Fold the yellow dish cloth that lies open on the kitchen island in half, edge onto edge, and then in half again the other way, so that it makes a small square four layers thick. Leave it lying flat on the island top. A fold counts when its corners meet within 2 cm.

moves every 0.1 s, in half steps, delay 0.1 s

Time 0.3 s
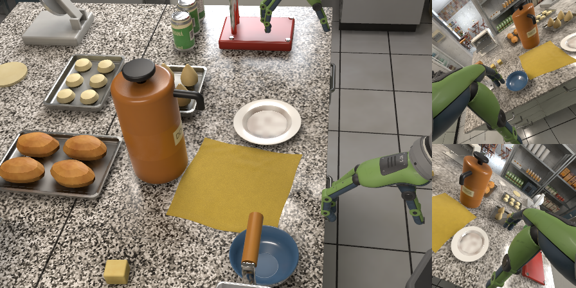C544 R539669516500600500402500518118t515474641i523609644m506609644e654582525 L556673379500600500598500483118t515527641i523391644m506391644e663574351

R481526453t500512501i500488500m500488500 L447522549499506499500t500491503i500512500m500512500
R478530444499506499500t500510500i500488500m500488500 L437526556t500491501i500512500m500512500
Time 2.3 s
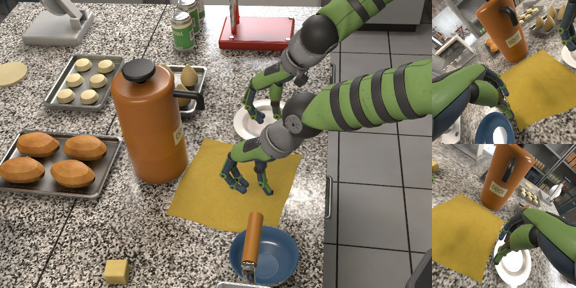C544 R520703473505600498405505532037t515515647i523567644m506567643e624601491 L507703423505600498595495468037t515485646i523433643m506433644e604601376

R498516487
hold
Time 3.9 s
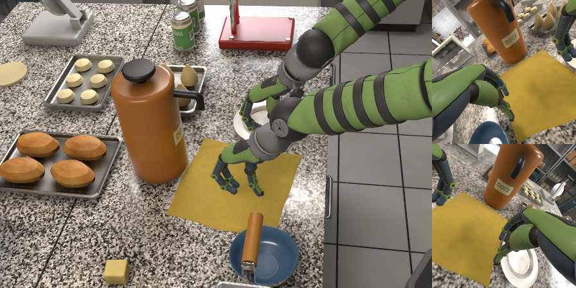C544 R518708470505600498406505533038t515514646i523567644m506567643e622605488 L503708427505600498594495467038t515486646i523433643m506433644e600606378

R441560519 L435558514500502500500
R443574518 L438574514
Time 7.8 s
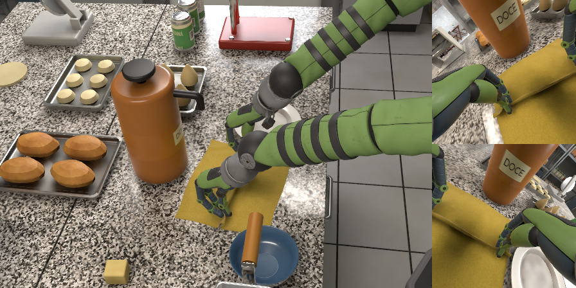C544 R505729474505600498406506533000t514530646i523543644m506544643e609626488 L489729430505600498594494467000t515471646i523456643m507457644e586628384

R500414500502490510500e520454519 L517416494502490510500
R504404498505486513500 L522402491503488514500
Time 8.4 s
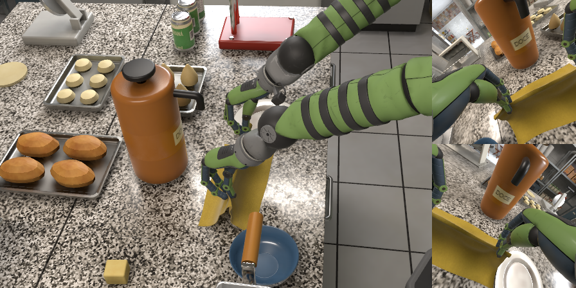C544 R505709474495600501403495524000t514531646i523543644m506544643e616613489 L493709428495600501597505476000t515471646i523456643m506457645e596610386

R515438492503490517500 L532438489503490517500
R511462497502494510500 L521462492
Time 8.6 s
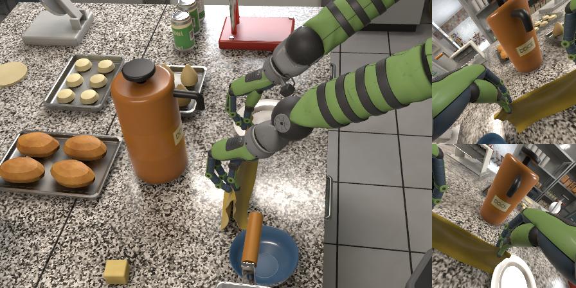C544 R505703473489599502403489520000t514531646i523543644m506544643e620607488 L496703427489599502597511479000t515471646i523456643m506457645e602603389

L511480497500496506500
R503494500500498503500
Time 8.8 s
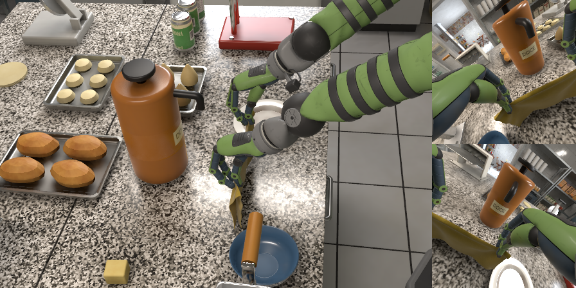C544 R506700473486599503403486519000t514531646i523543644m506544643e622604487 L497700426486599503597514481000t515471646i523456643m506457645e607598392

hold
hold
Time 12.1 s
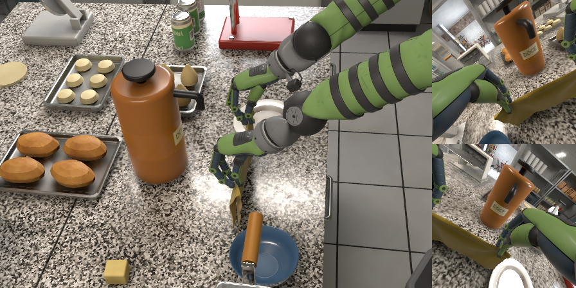C544 R506700473485599503403485518000t514531646i523543644m506544643e623604486 L497699426485599503597515482000t515471646i523456643m506457645e608598393

Le501502520
Le501504520
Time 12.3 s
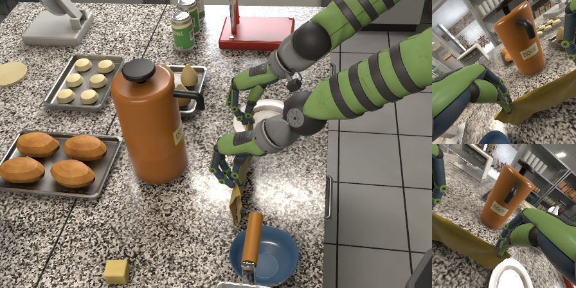C544 R506699473485599503403485518000t514531646i523543644m506544643e623604486 L497699426485599503597515482000t515471646i523456643m506457645e608597395

Le501504520
hold
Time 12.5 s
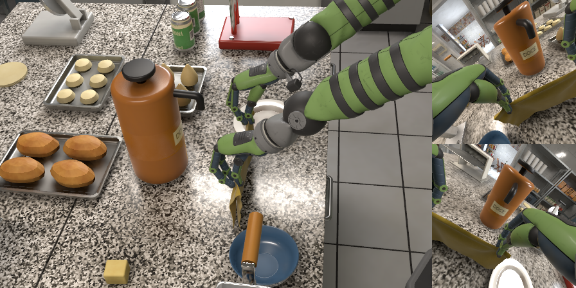C544 R506700473485599503403485518000t514531646i523543644m506544643e623604486 L497699426485599503597515482000t515471646i523456643m506457645e608597396

Le499502518
Le499504518
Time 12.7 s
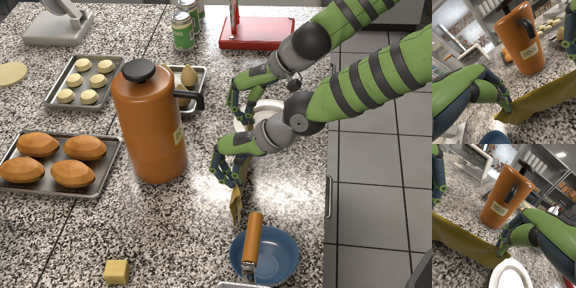C544 R506699473485599503403485518000t514531646i523543644m506544643e623604486 L497699426485599503597515482000t515471646i523456643m506457645e609597398

hold
Le499504518
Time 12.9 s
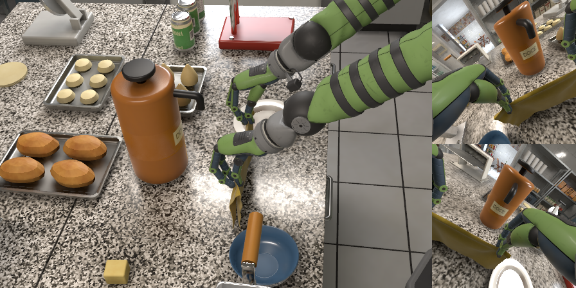C544 R506699473485599503403485518000t514531646i523543644m506544643e623604486 L497699426485599503597515482000t515471646i523456643m506457645e609597399

Le501504520
hold
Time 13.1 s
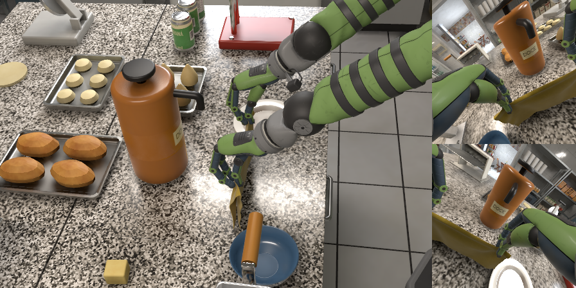C544 R506699473485599503403485518000t514531646i523543644m506544643e623604486 L497699426485599503597515482000t515471646i523456643m506457645e609597400

Le501506520
Le499506521
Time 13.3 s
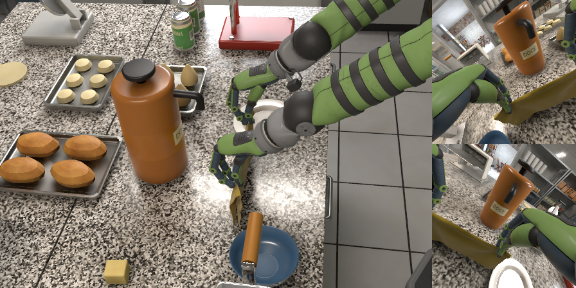C544 R506699473485599503403485518000t514531646i523543644m506544643e623604486 L497699426485599503597515482000t515471646i523456643m506457645e609597402

hold
Le499506524
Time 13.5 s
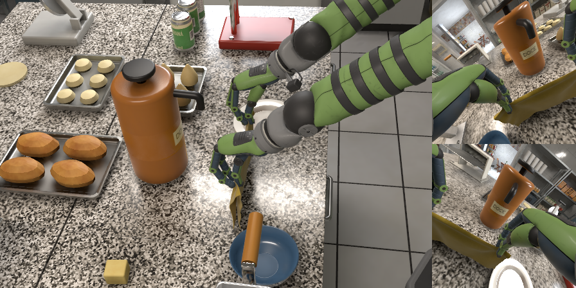C544 R506700473485599503403485518000t514531646i523543644m506544643e623604486 L497699426485599503597515482000t515471646i523456643m506457645e610598403

Le501506525
R511506500501500501500 L510506498500500503500
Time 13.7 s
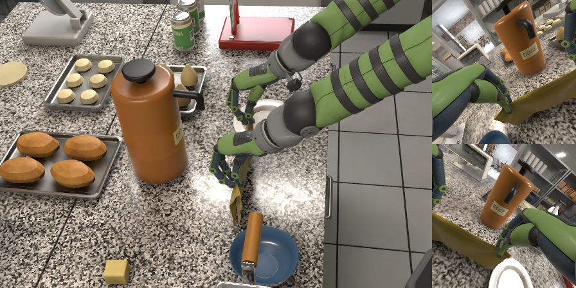C544 R506699473485599503403485518000t514531646i523543644m506544643e623604486 L497699426485599503597515482000t515471646i523456643m506457645e610598405

R525522496500500506500 L525522496500500506500
R549532491502500510500 L548532493503500508500
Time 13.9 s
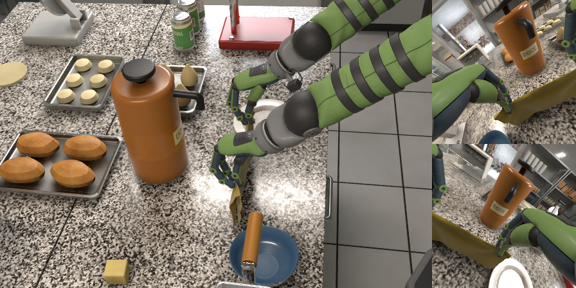C544 R506700473485599503403485518000t514531646i523543644m506544643e623604486 L497700426485599503597515482000t515471646i523456643m506457645e610598406

R573532486502500510500 L570532486502500510500
R589528484502500510500 L589524484503500511500e513470392
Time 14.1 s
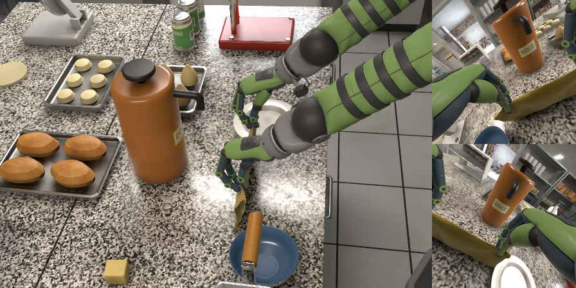C544 R510703472482598503403482518000t514531646i523543644m506544643e625603480 L501703425483598503597518482000t515471646i523456643m506457645e610597403

R599524485502500510500 L597522484502500510500e517474393
R601528485502500510500 L600524484502500510500e516480400
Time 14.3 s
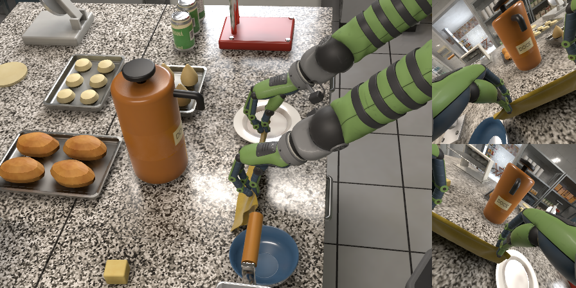C544 R517706470480598503404479518000t514531646i523543644m506544643e630602468 L508705424480598504596521482000t515471646i523456643m506457645e612594394

R603532486503502511500 L601536485502500510500e511492418
R604542488503502511500e594604320 L604546485502502513500e505500433
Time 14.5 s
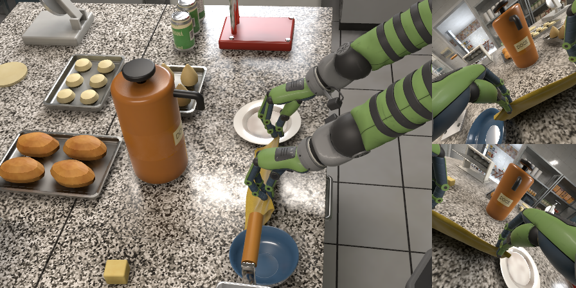C544 R525708468477597503404477517000t514531646i523543644m506544643e638605451 L516707422477597504596524483000t515471646i523456643m506457645e613592385

R600558489505502513500 L601562488502502513500e491512448
R593570488503500514500 L594572487502502513500
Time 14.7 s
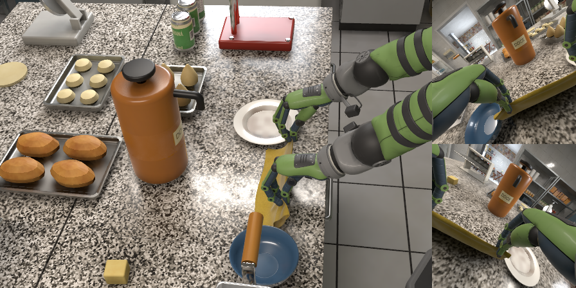C544 R533712467474596504405474518000t514531646i523543644m506544643e645612436 L524711420473596505595527482000t515471646i523456643m506457645e614591380

R577572490503500511500 L580574490502500510500
R561568494502500510500 L565570492503500508500
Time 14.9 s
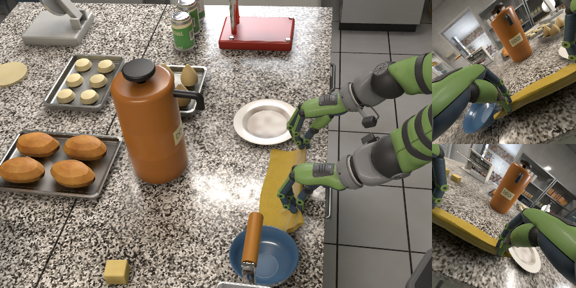C544 R540718466470595505406470518000t514531646i523543644m506544643e652623423 L531717419470595505594531482000t515471646i523456643m506457645e613593376

R544554497 L545554496
R531542499 L532542497e473530488
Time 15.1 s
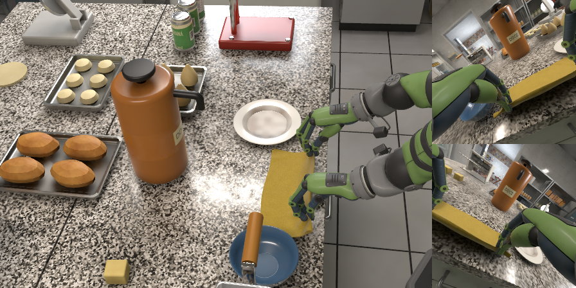C544 R544723465468595506407467517000t514531646i523543644m506544643e657633416 L536723418468594506593533483000t515470646i523456643m506457645e610595375

R520524499 L518524498e481520488
Le490512490
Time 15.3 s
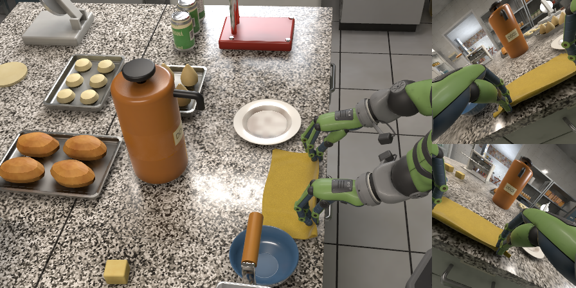C544 R547726465467594506407467518000t514531646i523543644m506544643e659638413 L538726418467594507593534483000t515470646i523456643m506457645e607598374

L504502501
R503500503
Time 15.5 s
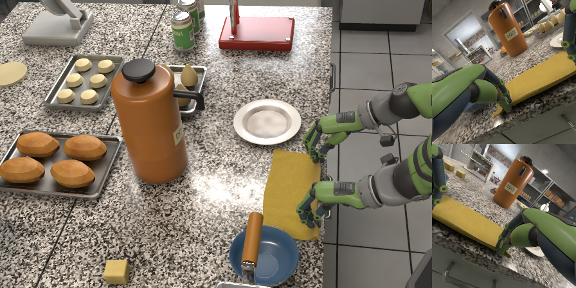C544 R547727465467594506407467517000t514531646i523543644m506544643e659640412 L538727418467594507593533483000t515470646i523456643m506457645e606599373

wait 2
Rt502512499i498493496 Lt501488500i498506497m500506497
Rt501506500i500500498m500503499 Lt501494500i499499498m500498498
Rt501495501i500511500m500512500 Lt500504500i500489500m500488499
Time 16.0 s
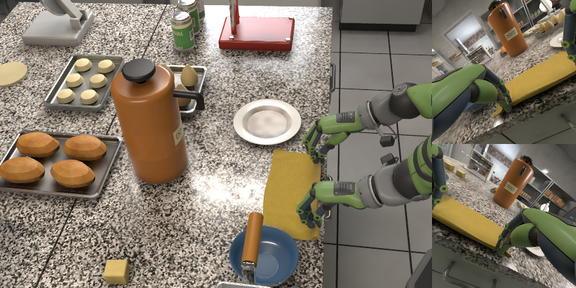C544 R547727465467594506407467517000t514531646i523543644m506544643e659640412 L539727418467594507593533483000t515471646i523456643m506457645e606599373

Rt501489501i500517500m500515500 Lt500509500i500484500m500482500
Rt500487500i500516500m500515500 Lt500512500i500484501m500484500
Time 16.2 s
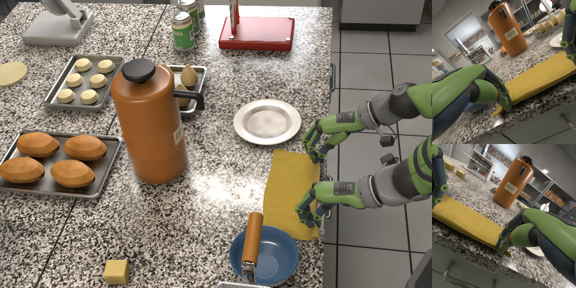C544 R547727465467594506407467517000t514532646i523547644m506548643e659640412 L538727418467594507593533483001t515469646i523452643m506453644e606599373

Rt500492500i500509500m500508501 Lt500507500i500491501m500491500
Li500498500
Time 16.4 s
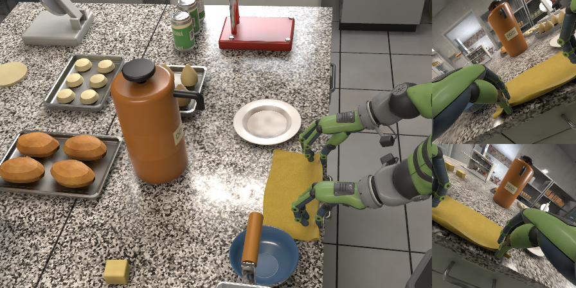C544 R547727465467594506407467517021t515523647i523559644m506559643e659640412 L538727418467594507593533483021t515477647i523441643m506441644e606599373

hold
R506494500t500496500i500504500m500504500 L507494501t500505500i500497500m500497500
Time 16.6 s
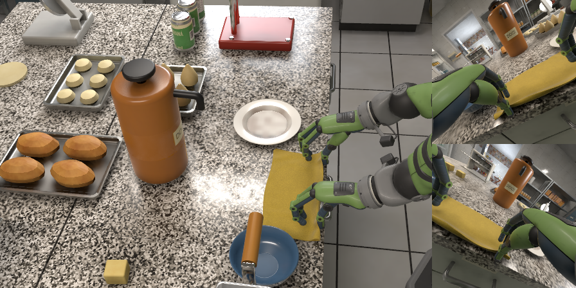C544 R547727465467594506407467517027t515520647i523562644m506562644e659640412 L538727418467594507593533483026t515479647i523438644m506438644e606599373

R518484498t500490499i500510500m500509499 L521484498t500510500i500491500m500491500
R528472496500496500500t500489499i500511500m500511499 L534472496497504500500t500512499i500489500m500489500
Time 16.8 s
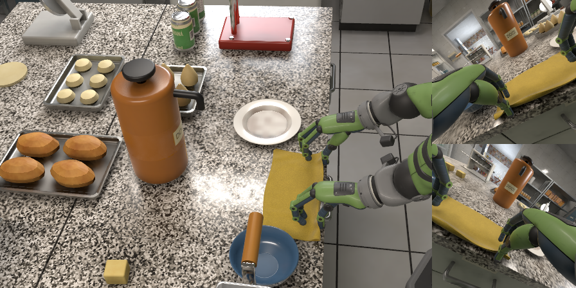C544 R548727465467594506407467517030t515518647i523564644m506564644e659640412 L539727418467594507593533483029t515481647i523437644m506436644e606599373

R528464496503486497500m500508500e520468502 L538462497496514499500
R518460495505472494500e502464513 L535460500493528496500i500496500
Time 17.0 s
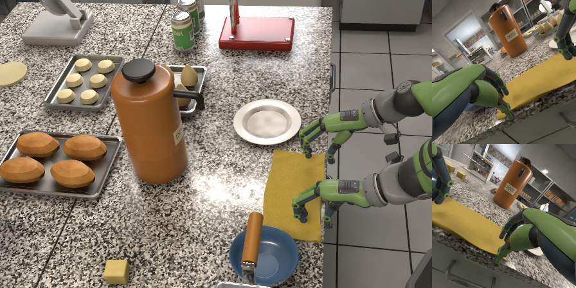C544 R550725464467594506407467517045t515511646i523572644m506571643e661638412 L541725417467594506592533482045t515489646i523429644m506429644e608597373

R507464498507462493500e481462523 L527462500491538495500
R499468499507454490500e466458531 L520468502490546493500t500502500
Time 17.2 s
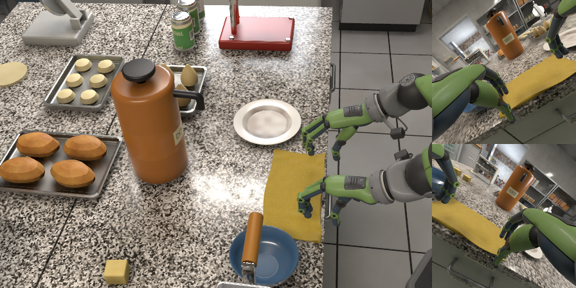C544 R551722463469595505406468509049t515509646i523573644m507573644e662636412 L544722417469595507591532474048t515490646i523427644m506427644e611594371

R493470499507452490500e457456537 L516470504490548490500
R490472499507452487500e452460540 L513472507490548490500
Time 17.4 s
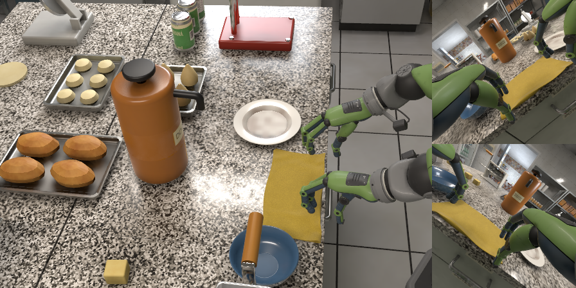C544 R551720463471596503404471496049t515509646i523573644m506573644e660632414 L546720418471595508587529461049t515491646i523427644m506427644e615592367

R486474498508452488500 L512472508490548490500
R483476498508452488500 L510474510488548492500
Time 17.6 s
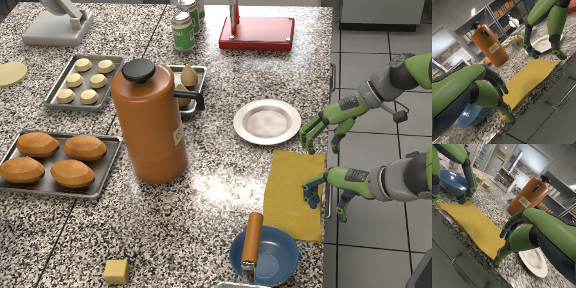C544 R550717463474596501405474482049t515509646i523573644m506573644e657629417 L547717418475596509582526449050t515492646i523427644m506427644e617591363

R479476497507452490500 L507478510488550492500
R474478495505452488500e442476550 L505480513488550492500
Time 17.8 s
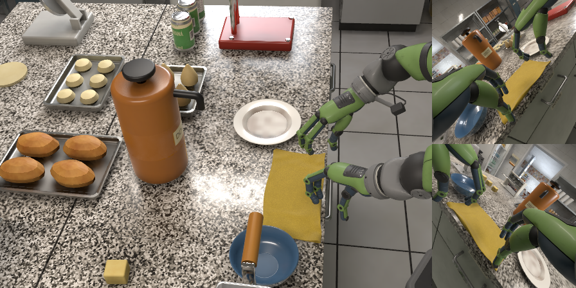C544 R549716462477597501408478469049t515509646i523573644m506573644e653627421 L548716419478597509575522438050t515492646i523427644m506427644e619591359

R472480495505450488500e441486549 L502482513488548492500
R470482494508450488500e441494546 L499482513488548492500
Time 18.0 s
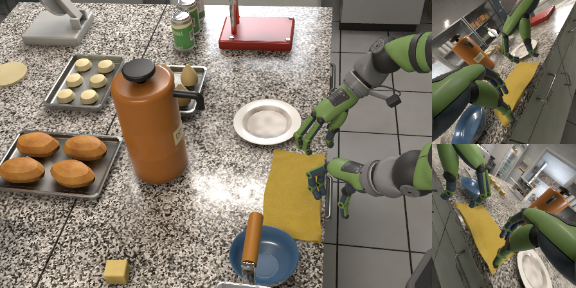C544 R547714462480598499412481457049t515509646i523573644m506573644e649624425 L548714420482598508566518427050t515492646i523427644m506427644e620592354

R467482494508452488500e439498547 L496482516490548493500
R466484493508452488500e439502547 L493484516491548492500
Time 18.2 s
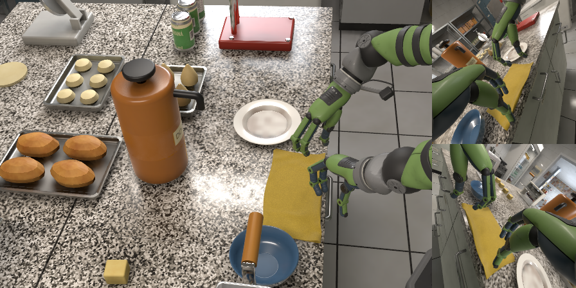C544 R544713461483599499418485444049t515509646i523573644m506573644e644624428 L548713421485599507556514418050t515492646i523427644m506427644e619596348

R463488493505452488500e438510549 L492486517491548492500
R463492493505452488500 L491488519491548492500e457602438
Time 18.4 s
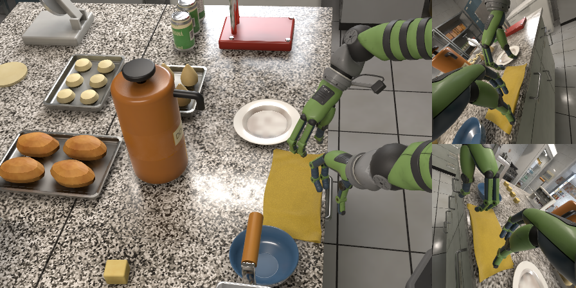C544 R541712460487599499426490433049t515509646i523573644m506573644e640623432 L548712422488599505545510411050t515492646i523427644m506427644e616603339

R461494491507452490500 L488490522491548492500
R461494491507452490500 L487492523491548492500
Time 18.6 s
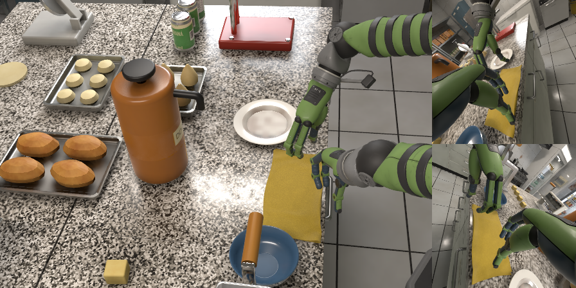C544 R538711460490599499436493424049t515509646i523573644m506573644e635624436 L547712423491599504532507406050t515492646i523427644m506427644e613612333

R463496490508452488500 L485494525488550492500
R464496491508452488500 L482496525488550492500
